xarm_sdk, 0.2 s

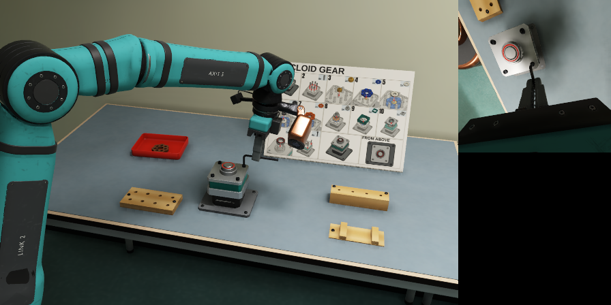R 566 -463 137, -5 14 -99, 98 -17 -7, 4. Camera -499 -557 749, 86 14 -49, 15 -99 -1
arm.set_servo_cartesian([565.8, -463.1, 137.2, -176.0, -7.3, 79.6])
arm.set_gripper_position(31)

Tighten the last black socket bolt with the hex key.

arm.set_servo_cartesian([561.1, -461.5, 135.8, -175.9, -7.3, 72.1])
arm.set_gripper_position(4)
